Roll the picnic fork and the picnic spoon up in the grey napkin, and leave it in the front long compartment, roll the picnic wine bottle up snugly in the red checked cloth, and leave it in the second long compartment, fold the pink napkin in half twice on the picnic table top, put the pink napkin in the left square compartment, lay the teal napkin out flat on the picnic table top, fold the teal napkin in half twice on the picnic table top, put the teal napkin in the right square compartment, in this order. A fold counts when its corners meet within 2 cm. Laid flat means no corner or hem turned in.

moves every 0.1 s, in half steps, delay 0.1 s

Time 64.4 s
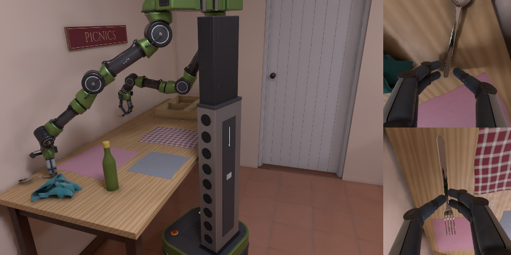C520 R386635724500600500593500463002t500490645i512509647m488509646e488587702 L317670584500600500453500588022t500520645i512481647m488481646e387556587

Le502506500
Le502506500
Le502506500
Le502506500
Le502506500
hold
L502492500
L496484498
L484470496502502502500
L472452494504502504500
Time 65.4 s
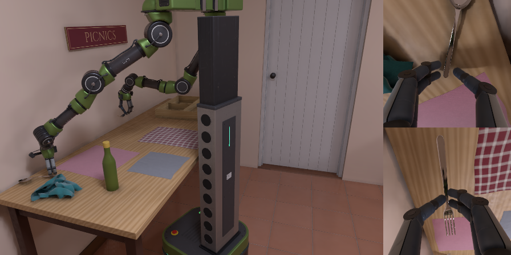C520 R386635724500600500593500463002t500490645i512509647m488509646e488587702 L315669584500600501453499588022t500520645i512481647m488481646e387556587

L462434490506504504500e516524500
L458414486e522532502
L464402482504506502500e528540504
L470390478e522530502
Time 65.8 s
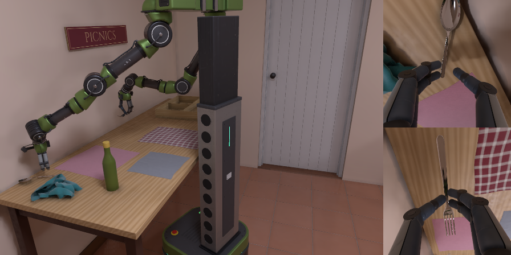C520 R386635724500600500593500463002t500490645i512509647m488509646e488587702 L308657582498600504455496589022t500520645i512481647m488481646e390560587

L480386476500504500500
Rt500508497i500492496m500493497 L488388476496504498500
L498394478
L504408480494502498500
